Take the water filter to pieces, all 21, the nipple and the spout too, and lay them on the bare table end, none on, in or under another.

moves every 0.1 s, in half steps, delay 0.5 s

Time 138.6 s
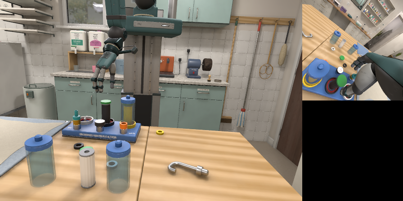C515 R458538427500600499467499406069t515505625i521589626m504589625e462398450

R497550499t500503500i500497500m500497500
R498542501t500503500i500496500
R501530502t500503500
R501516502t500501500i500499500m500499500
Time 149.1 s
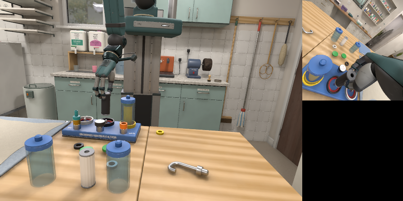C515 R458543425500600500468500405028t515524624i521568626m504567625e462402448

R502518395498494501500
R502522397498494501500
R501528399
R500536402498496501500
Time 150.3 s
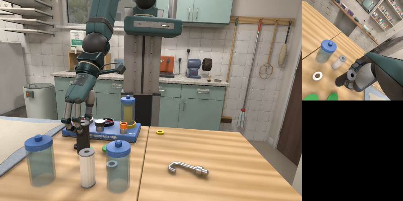C515 R458556363500600501480501402027t515525624i522567625m504567625e470429440

R501502502
hold
Rt501510498i499493499
Rt500503500i500498500m500499500
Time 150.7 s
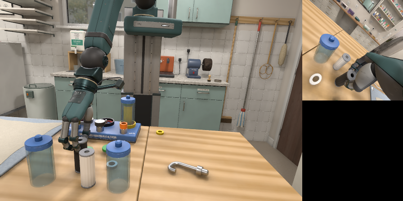C515 R457563361500600500480500402027t515525624i522567625m504567625e470438440

R500504500t500499500i500501500m500501500
Rt500497500i500503500m500503500
R501502502t500495500i500505500m500505500
R500496500t500484500i500517499m500518500
R500490500500500500500t501476500i500525500m500523501
R500476500m500521500
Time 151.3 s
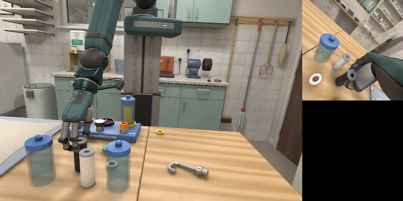C515 R457563361500600500480500402029t514524624i522569626m504567625e470439440

R500460500
R500446506502508493500t500497500i499502499
R504438518503520486500
R508438538506542470500
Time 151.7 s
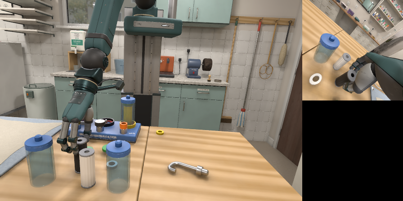C515 R458562361500600500480500402061t515509625i522586626m504584626e470438440

R513444557507566455500
R514452567509578450500
R516460571510580452500
R517468570511580455500
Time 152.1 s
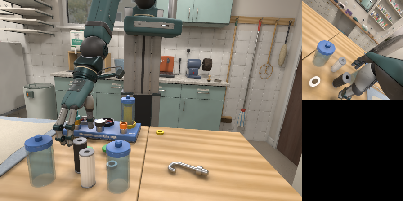C515 R458552363505600501473502404082t515498625i521595625m504596626e470426440

R519472570512580457500
R520474571513580459500
R523476573514582463500
R524478572515582467500
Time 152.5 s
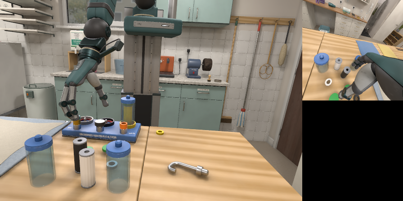C515 R462540377539592493431524432082t515498625i521596625m504596626e469409444

R524480572514580469500
R526482569516580473500
R528482569517580477500
R529484568518578480500
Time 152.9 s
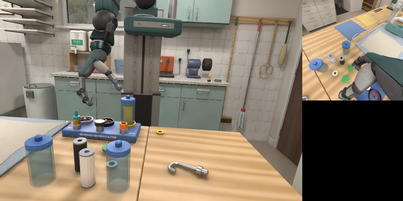C515 R467534391554579470416552484082t515498625i521596625m504596626e471397448

R529486568517576483500
R529490568519576487500
R530494564518572491500
R525502550515560494500
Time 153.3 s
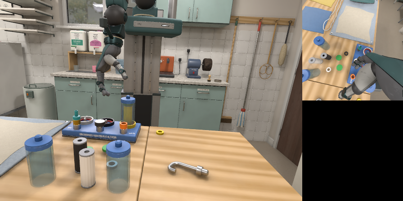C515 R473529406544572447436567537082t515498625i521596625m504596626e475388452

R518510536512544498500
R510522520508524499500
R502530506
R500522500
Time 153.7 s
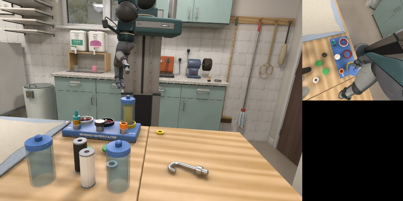C515 R478527420518576438475565572082t515498625i521596625m504596626e481383455

hold
hold
hold
hold
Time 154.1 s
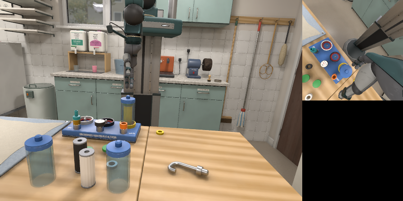C515 R480531425506580440492560579082t515498625i521596625m504596626e484386453

hold
R497516499
R497536499
R498552501
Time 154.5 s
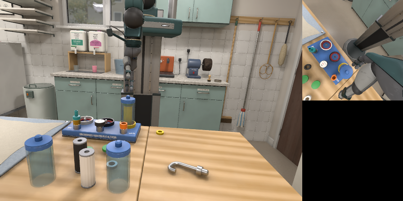C515 R480532426506580440492560579082t515498625i521596625m504596626e484386452

R498558501
R498560501
R501556502
R501544502
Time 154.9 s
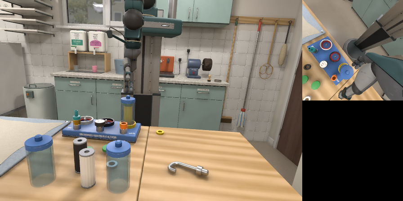C515 R480536425506580440492560579082t515498625i521596625m504596626e483390450

R500530500
R500516500
hold
hold
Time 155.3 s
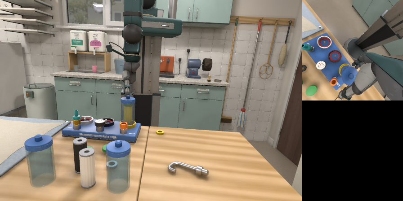C515 R479549426506580440492560579082t515498625i521596625m504596626e483402444

hold
Rt500511500i500487501m500489500
hold
Rt500510500i500489500m500488500
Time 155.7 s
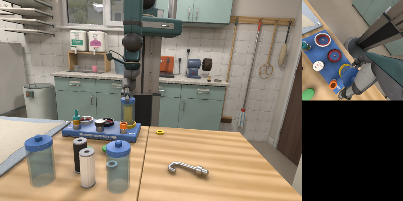C515 R479553425506580440492560579082t515498625i521596625m504596626e483406443

Rt500499500i500501500m501500500
R499498498t500505500i500498500m501499499
Rt500510500i500495500m501497499
R497500499500486500500t500512500i500492500m500495499
R495500498500462500500t501512500i500491500m500493500
